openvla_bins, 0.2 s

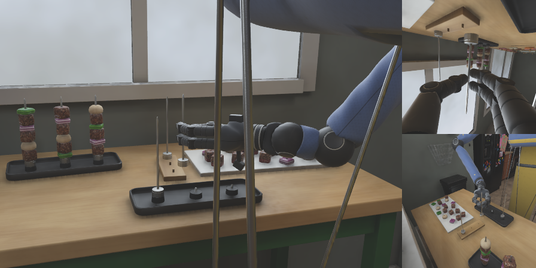R -38 -6 1080, -89 -8 45, -46 22 -86, 1, tips 0 -13 176, 15 10 178, -15 10 178. Camera 414, 2 -97 -26

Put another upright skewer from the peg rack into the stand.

139 135 97 128 128 128 0 128 128 128 128 128 128 128 128 128
